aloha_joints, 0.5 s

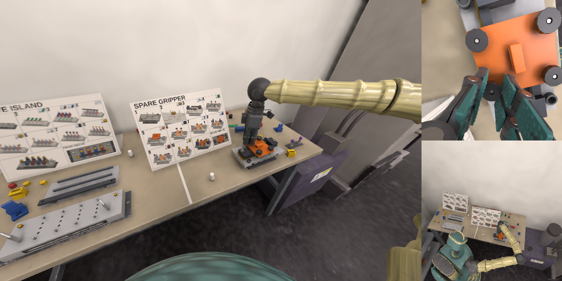R joints 119 48 70 115 -72 -84 -20, 654 -172 93, 0 0 -100, -99 12 0, 21. Torso joints 502. Base. Camera 136 0 502, 78 1 -63, 1 -100 0
[2.078, 0.830, 1.225, 2.006, -1.251, -1.468, -0.348, 0.19, 0.502, 0.000, 0.000, 0.000]

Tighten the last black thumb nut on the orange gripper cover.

[2.152, 0.808, 1.133, 2.005, -1.215, -1.415, 0.669, 0.00, 0.501, 0.000, 0.000, 0.000]
